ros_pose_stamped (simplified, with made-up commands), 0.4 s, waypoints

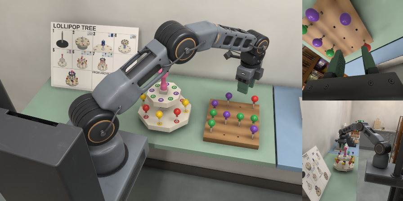R 514 -376 145, -4 1 -100, 94 -34 -4, 39. Base. Camera -426 -391 894, 68 30 -67, 35 -94 -6
pose: {position: {x: 0.5141, y: -0.3756, z: 0.1452}, orientation: {x: -0.820, y: -0.573, z: 0.014, w: 0.014}}
gripper: {position: 0.0388}
base: {forward: 0.0000, left: 0.0000, turn_left: 0.000}

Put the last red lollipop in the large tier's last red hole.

pose: {position: {x: 0.5356, y: -0.4201, z: 0.1264}, orientation: {x: -0.825, y: -0.565, z: 0.014, w: 0.011}}
